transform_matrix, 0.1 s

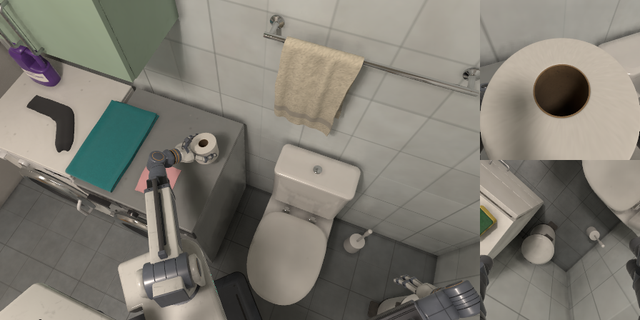R 683 -170 1147, 0 0 -100, 0 100 0, 126, tips 0 -75 146, 12 74 147, -12 74 147. L 309 657 976, 83 23 -50, 27 -96 0, 88, tips 0 55 146, 12 -50 148, -12 -52 147. Camera 221 -28 2214, 14 41 -90, 92 -38 -3
right matrix: -1.000 0.000 -0.001 0.683 0.000 1.000 -0.001 -0.170 0.001 -0.001 -1.000 1.147; gripper: 0.126; thumb: 0.000 -0.075 0.146; index: 0.012 0.074 0.147; middle: -0.012 0.074 0.147
left matrix: 0.484 0.271 0.832 0.309 0.138 -0.963 0.233 0.657 0.864 0.003 -0.503 0.976; gripper: 0.088; thumb: 0.000 0.055 0.146; index: 0.012 -0.050 0.148; middle: -0.012 -0.052 0.147

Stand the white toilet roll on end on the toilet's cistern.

right matrix: -1.000 0.000 -0.001 0.683 0.000 1.000 0.000 -0.170 0.001 0.000 -1.000 1.147
left matrix: 0.483 0.270 0.833 0.358 0.138 -0.963 0.233 0.637 0.865 0.002 -0.503 0.972; gripper: 0.074; thumb: 0.000 0.041 0.147; index: 0.012 -0.049 0.149; middle: -0.012 -0.027 0.145
